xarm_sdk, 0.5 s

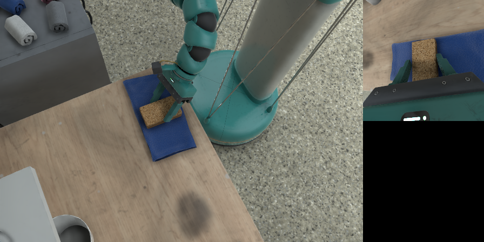R 521 208 41, 59 23 -77, 11 -97 -20, 65. Camera 675 536 938, -20 -28 -94, -89 44 6
arm.set_servo_cartesian([520.5, 207.6, 41.3, -165.2, -37.2, -2.4])
arm.set_gripper_position(501)

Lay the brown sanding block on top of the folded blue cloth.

arm.set_servo_cartesian([520.3, 207.9, 40.6, -165.2, -37.2, -2.4])
arm.set_gripper_position(656)
